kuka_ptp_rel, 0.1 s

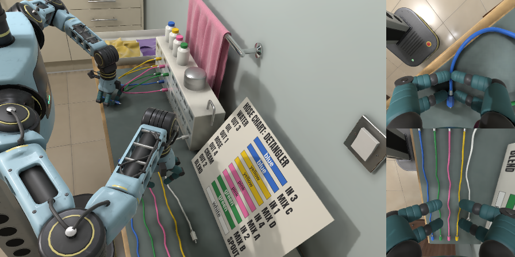R joints 75 76 -79 131 85 -90 55, 362 -261 907, 0 0 -100, 100 0 0, 24, tips 19 -20 109, 19 20 109, -19 20 109, -19 -20 109. L joints 37 75 -67 135 61 -80 -71, 305 251 785, -1 1 -100, 66 75 0, 0, tips 19 8 110, 19 -7 110, -19 -12 109, -19 13 109. Torso joints 659. Base. Camera 224 -723 1590, 31 65 -69, 93 -34 10

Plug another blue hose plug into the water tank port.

L: PTP_REL {A1 0.28, A2 0.49, A3 0.36, A4 0.61, A5 0.61, A6 -0.31, A7 0.05}
